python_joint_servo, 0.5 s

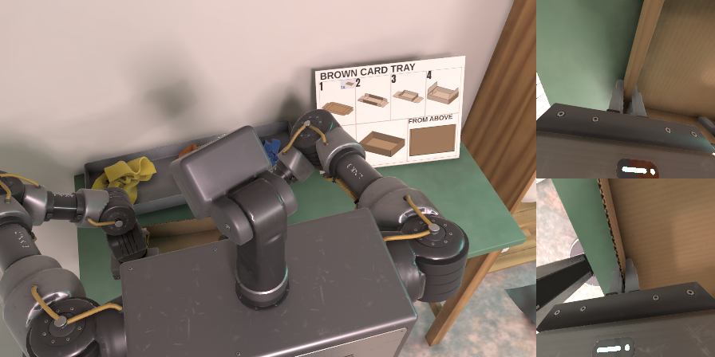R joints 75 -3 -121 105 -49 -26 -75, 334 47 20, 3 25 -97, 100 -8 0, 2. L joints 82 29 -124 112 -57 -21 -16, 403 231 31, 1 2 -100, -8 -100 -2, 9. Torso joints 872. Base. Camera -244 54 1203, 59 -14 -79, -25 -97 -2
right.servo_j([1.317, -0.051, -2.114, 1.829, -0.848, -0.461, -1.305])
right.gripper.move(0.002)
left.servo_j([1.433, 0.513, -2.170, 1.960, -0.996, -0.359, -0.272])
left.gripper.move(0.009)
torso.move(0.872)
base.move(0.000, 0.000, 0.000)

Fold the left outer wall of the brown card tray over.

right.servo_j([1.314, -0.053, -2.115, 1.820, -0.843, -0.454, -1.317])
right.gripper.move(0.000)
left.servo_j([1.446, 0.518, -2.182, 1.967, -0.973, -0.343, -0.270])
left.gripper.move(0.022)
